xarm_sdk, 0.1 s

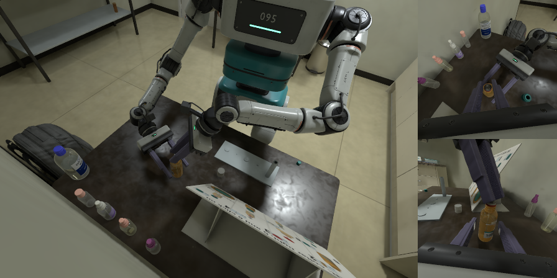R 528 -134 40, 41 86 -31, 90 -43 0, 64. L 525 -141 128, 27 -51 -82, -88 -47 0, 27. Base. Camera 828 73 695, -58 -19 -79, -38 92 6
right.set_servo_cartesian([528.1, -134.0, 40.2, -179.8, -71.8, 64.3])
right.set_gripper_position(422)
left.set_servo_cartesian([525.1, -141.2, 127.9, -179.9, -35.2, -62.0])
left.set_gripper_position(177)
base.move(0.0, 0.0, 0.0)

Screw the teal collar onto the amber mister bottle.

right.set_servo_cartesian([517.1, -155.7, 48.1, -179.8, -71.9, 64.4])
right.set_gripper_position(342)
left.set_servo_cartesian([525.1, -141.3, 127.9, -179.9, -35.1, -62.0])
base.move(-0.2, 0.0, 0.0)
